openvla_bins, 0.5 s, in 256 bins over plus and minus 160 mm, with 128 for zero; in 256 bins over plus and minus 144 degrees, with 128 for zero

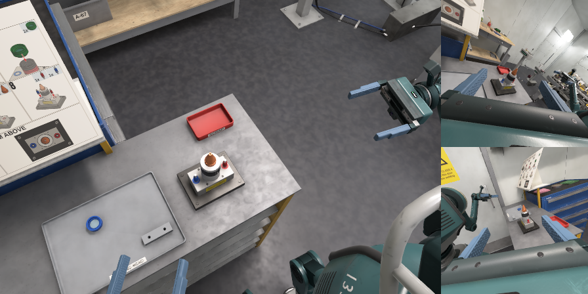R 335 -75 709, -95 29 -6, -29 -84 47, 110. L -122 210 552, 14 -83 54, 94 -6 -33, 110. Base. Camera 845, 2 -48 -88

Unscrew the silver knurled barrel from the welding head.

127 144 158 128 128 128 255 127 144 158 128 128 128 255 128 128 128
